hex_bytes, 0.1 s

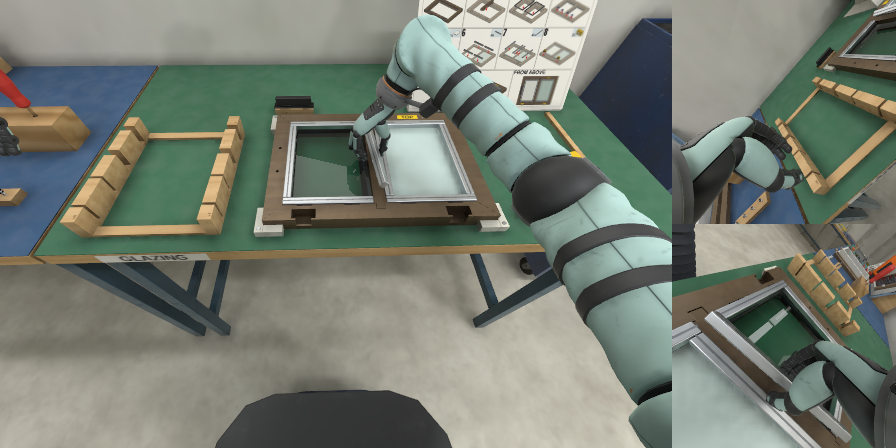R 81 388 443, 24 97 0, -97 24 -4, 20, tips 12 24 104, 18 57 105, 3 57 105. L -410 228 250, 0 100 0, 3 0 -100, 24, tips 13 -21 105, 17 -58 105, 3 -58 105. Base. Camera 431, 1 83 56, 100 -1 0

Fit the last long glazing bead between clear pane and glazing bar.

8007FC7E0800800800BDB7FE7EF800800800800800800800800800800800800800B3D800800800800800800800800800800800800
